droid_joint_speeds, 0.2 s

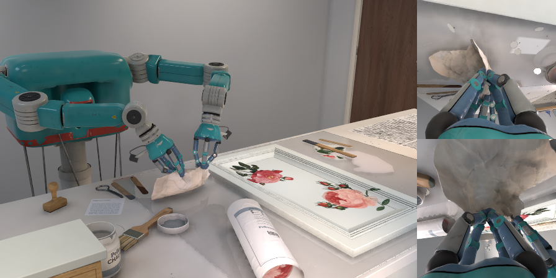R joints 84 7 -67 53 75 -56 -33, 576 132 83, 30 47 -83, -14 88 45, 0, tips 0 -4 124, 6 0 127, 0 9 126, -9 0 128. L joints 72 58 -68 86 -86 66 94, 561 234 81, 19 -32 -93, 62 78 -14, 1, tips 0 6 126, 8 0 128, 0 -9 126, -7 0 126. Torso joints 481. Camera 1605 -475 566, -78 54 -30, 57 82 1

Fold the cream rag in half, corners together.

[-0.01, 0.00, -0.01, 0.01, -0.01, 0.01, 0.01, 1.00, 0.000, 0.000, 0.000, 0.000, 0.000, 0.000, 0.000, 0.000, 0.000, 0.000, 0.000, 0.000, -0.43, -0.18, 0.72, 0.00, -0.42, 0.42, 0.02, 1.00, 0.000, 0.000, 0.000, 0.000, 0.000, 0.000, 0.000, 0.000, 0.000, 0.000, 0.000, 0.000, 0.005]
